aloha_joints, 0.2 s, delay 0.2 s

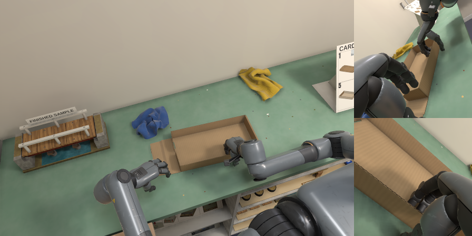R joints 41 15 -71 110 6 -105 90, 450 88 21, 0 0 -100, 99 -14 0, 42, tips 16 17 124, 26 76 125, 6 76 125, -15 76 121. L joints -13 62 26 105 119 -85 -66, 430 402 109, 12 -31 -94, -32 88 -34, 51, tips 17 -13 123, 27 -80 125, 6 -80 124, -16 -80 121. Torso joints 656. Camera -50 464 1027, 60 -19 -77, -38 -92 -7
[-0.230, 1.084, 0.454, 1.834, 2.073, -1.478, -1.148, 0.53, 0.017, -0.013, 0.123, 0.027, -0.080, 0.125, 0.006, -0.080, 0.124, -0.016, -0.080, 0.121, 0.717, 0.255, -1.238, 1.912, 0.108, -1.830, 1.572, 0.44, 0.016, 0.017, 0.124, 0.026, 0.076, 0.125, 0.006, 0.076, 0.125, -0.015, 0.076, 0.121, 0.656]

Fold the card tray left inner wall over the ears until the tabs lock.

[-0.231, 1.084, 0.454, 1.834, 2.073, -1.478, -1.148, 0.53, 0.017, -0.013, 0.123, 0.027, -0.080, 0.125, 0.006, -0.081, 0.124, -0.016, -0.080, 0.121, 0.714, 0.257, -1.239, 1.920, 0.105, -1.836, 1.572, 0.41, 0.017, 0.021, 0.124, 0.026, 0.072, 0.125, 0.006, 0.073, 0.125, -0.015, 0.073, 0.121, 0.656]
